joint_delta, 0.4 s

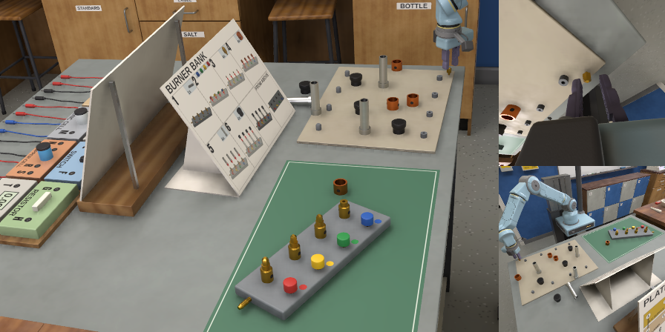R joints 64 49 5 81 -20 59 -32, 347 -534 44, 0 0 -100, -66 -75 0, 24. Torso joints 517. Base. Camera 261 1320 860, 31 -80 -52, -95 -30 -11

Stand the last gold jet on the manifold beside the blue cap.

R500510499503504485506500
